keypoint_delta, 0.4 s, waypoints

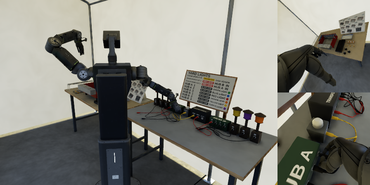R 399 709 1758, 15 79 59, 53 43 -73, 2, tips 14 29 90, 15 49 92, 5 37 53, -9 36 47, -18 35 42. L -531 143 1767, 0 100 0, 8 0 -100, 81, tips 13 10 103, 18 -89 104, 3 -90 105, -11 -90 102, -24 -88 86. Base. Camera 1570, 0 28 96, 100 0 0

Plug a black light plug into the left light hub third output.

R499501497494498504500503496t500497500i500504500m500500500r501499500l501499501 L501500500500500501500500501 B499499500
